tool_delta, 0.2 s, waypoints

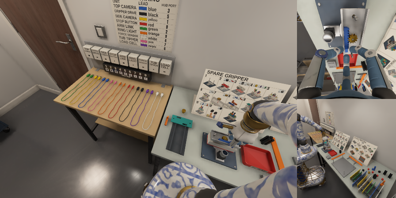R 406 557 228, 15 99 2, 77 -13 62, 18, tips 0 -17 147, 15 9 147, -15 8 147. Base. Camera 1477, 0 75 67, 100 0 0

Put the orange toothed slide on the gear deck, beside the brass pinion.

R499502489500499500499t500499500i499500500m499501500 B500500500
